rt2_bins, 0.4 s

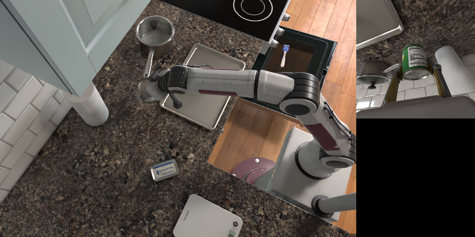R 761 107 147, 57 -8 -82, 14 99 0, 66. Camera 419 516 1083, 17 -35 -92, -89 -45 1

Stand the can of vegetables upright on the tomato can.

0 78 78 145 127 130 134 159
